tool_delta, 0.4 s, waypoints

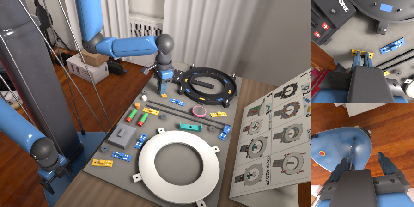R -370 839 416, 0 100 0, -47 0 -88, 94. L 45 602 728, 0 100 0, 36 0 -93, 13. Base. Camera 1393, 2 69 73, 100 -3 0

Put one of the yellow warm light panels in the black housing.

L516496466500500514488 B500500500
